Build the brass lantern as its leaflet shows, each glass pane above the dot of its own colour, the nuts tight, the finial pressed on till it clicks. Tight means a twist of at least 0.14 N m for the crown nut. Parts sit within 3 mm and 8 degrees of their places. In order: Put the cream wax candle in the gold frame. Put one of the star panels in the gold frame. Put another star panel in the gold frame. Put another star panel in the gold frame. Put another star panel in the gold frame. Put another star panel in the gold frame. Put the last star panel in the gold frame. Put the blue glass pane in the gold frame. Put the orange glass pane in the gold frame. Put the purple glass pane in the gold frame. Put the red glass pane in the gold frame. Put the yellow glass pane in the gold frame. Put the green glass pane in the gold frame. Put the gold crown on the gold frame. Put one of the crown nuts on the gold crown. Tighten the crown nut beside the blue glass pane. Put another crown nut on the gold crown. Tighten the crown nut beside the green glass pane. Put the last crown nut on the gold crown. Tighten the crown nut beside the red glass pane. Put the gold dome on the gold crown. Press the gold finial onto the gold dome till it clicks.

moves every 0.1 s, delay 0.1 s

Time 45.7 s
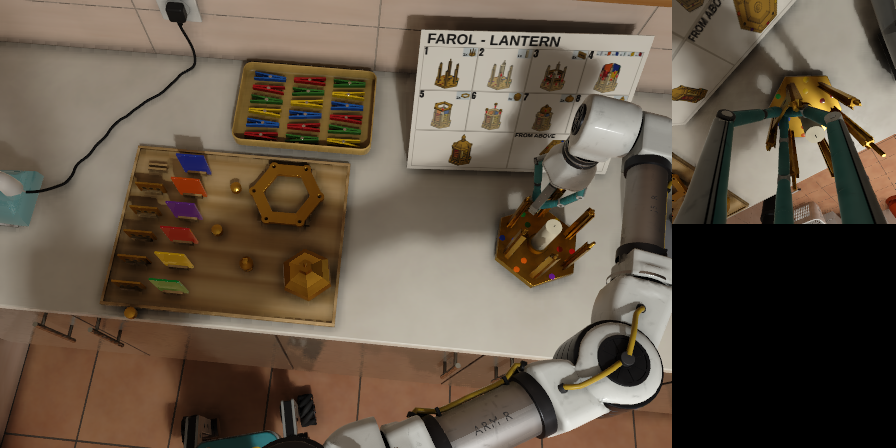C568 R598759361501600501533500406000t500490698i505502699m497502700e576679274

R499515499
R499516499
R499515499
R499514498
R499513499
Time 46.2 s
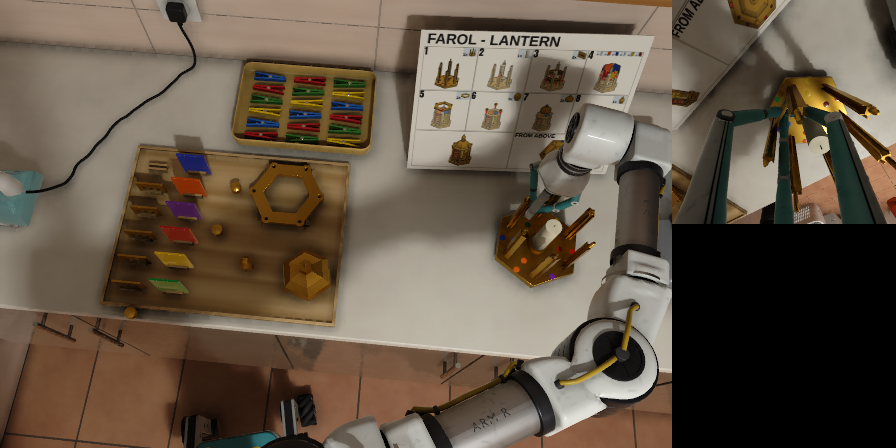C568 R598765361501600501533500406000t500490698i505502699m497502700e576680275

R499510499
R499508499
R499506499
R499505498
hold
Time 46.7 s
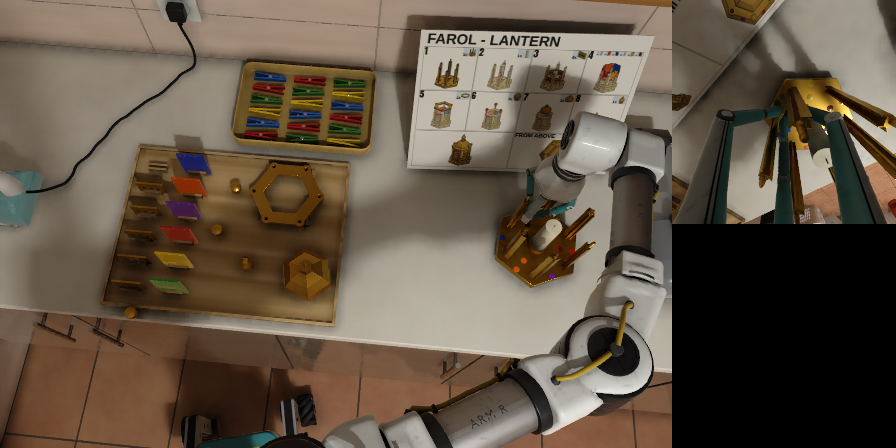C568 R598771361501600501533500406000t500490698i505502699m497502700e575682275

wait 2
R499499499t500509497i488494495m514492494
Rt500503499i496498498m505497498
Rt500499500i501500500m499500500
Rt500499500i501500500m499500500
Rt500498500i501500500m498501500
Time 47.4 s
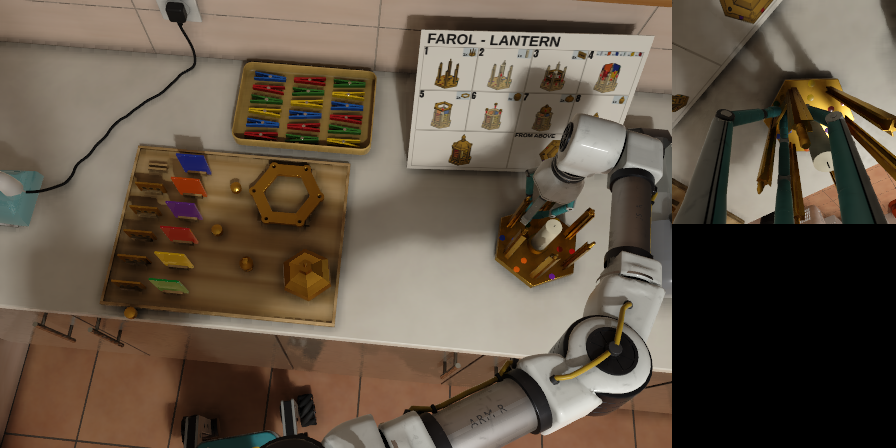C568 R598771361501600501533500406003t500488699i507503699m496503700e575682275

Rt500498500i501501500
Rm499501500
hold
Rt500498500i504502500m495502500
Rt500496500i506504500m491505499
Rt500497500i506504500
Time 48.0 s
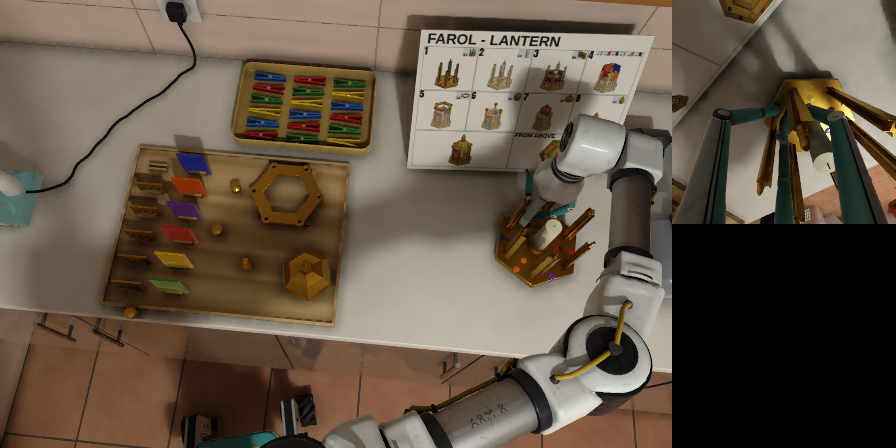C568 R598771361501600501533500406013t500484699i511505699m490506700e575682275

Rt500500501
Rt500501501
hold
R498496499
R498491498
R498484498
